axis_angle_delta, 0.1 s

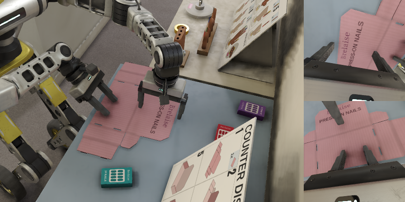R 442 45 18, 65 20 -73, 29 -96 0, 50. L 583 114 33, -6 -2 -100, -95 -32 6, 110. Base. Camera 922 -432 753, -38 57 -73, 81 58 3

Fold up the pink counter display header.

right position: -1.4 -1.0 -0.7; rotation: -0.40 0.46 -0.79 1.1; gripper: 5.0
left position: 0.0 0.0 0.0
base: 0.0 0.0 0.0
